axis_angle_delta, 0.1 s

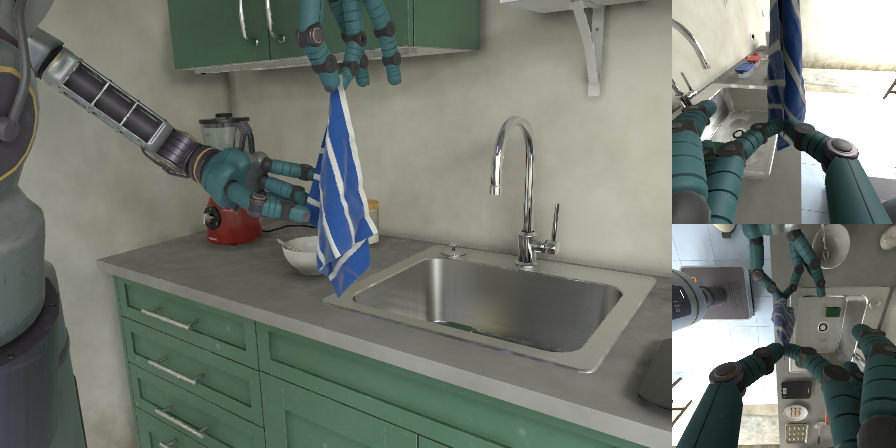R 684 -47 1364, 1 0 -100, 100 -1 1, 0, tips 0 -14 232, 37 125 232, 0 12 236, -37 124 232. L 678 47 1116, 11 -95 -31, -99 -11 0, 0, tips 0 14 233, 37 -124 232, 0 -13 236, -37 -142 225. Camera -82 -665 1332, 75 62 -23, 63 -78 -4

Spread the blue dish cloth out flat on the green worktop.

right position: 0.1 0.7 -0.1; rotation: 0.57 -0.76 0.31 0.9; thumb: 0.0 2.5 -1.2; index: 0.0 0.0 0.0; middle: 0.0 -3.8 -2.0; ring: 0.0 0.1 0.0
left position: 0.1 1.5 0.9; rotation: 0.95 -0.19 -0.24 2.0; thumb: 0.0 -2.5 -1.3; index: 0.0 0.0 0.0; middle: 0.0 3.8 -2.0; ring: 0.0 0.0 0.0
